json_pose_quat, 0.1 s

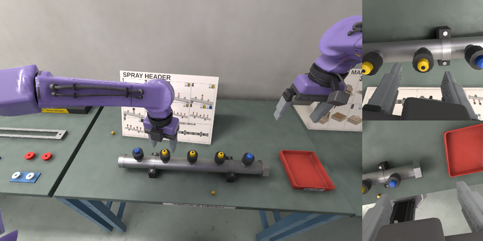R 502 -303 288, 0 0 -100, 0 -100 0, 94. L 452 90 168, 0 0 -100, 23 97 0, 58. Base. Head 5 46. Camera 130 6 627, 69 6 -72, 8 -100 0
{"right": {"position": [0.502, -0.303, 0.288], "rotation": [0.000, -1.000, 0.000, 0.000], "gripper": 0.094}, "left": {"position": [0.452, 0.090, 0.168], "rotation": [0.002, -0.113, -0.994, -0.001], "gripper": 0.058}, "base": [0.000, 0.000, 0.000], "head": [0.079, 0.804]}

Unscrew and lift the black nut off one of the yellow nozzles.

{"left": {"position": [0.452, 0.090, 0.167], "rotation": [0.002, -0.127, -0.992, -0.001], "gripper": 0.061}, "base": [0.000, 0.000, 0.001]}
